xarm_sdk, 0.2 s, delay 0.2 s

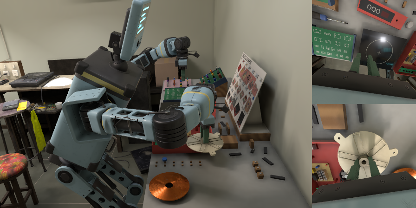R 487 -140 95, 0 -1 -100, 23 -97 1, 27. L 409 383 195, -1 0 -100, -1 -100 0, 21. Base. Camera 400 -1095 673, -10 91 -39, 99 8 -7
right.set_servo_cartesian([487.1, -140.2, 94.9, 179.4, 0.1, 13.4])
right.set_gripper_position(210)
left.set_servo_cartesian([409.1, 383.2, 195.2, 179.9, 0.3, -0.4])
left.set_gripper_position(160)
base.move(0.0, 0.0, 0.0)

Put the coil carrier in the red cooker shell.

right.set_servo_cartesian([448.7, -54.5, 94.6, 179.3, 0.0, 21.3])
right.set_gripper_position(2)
left.set_servo_cartesian([408.8, 383.4, 195.4, 179.8, 0.3, -0.4])
base.move(-0.1, 0.0, 0.0)
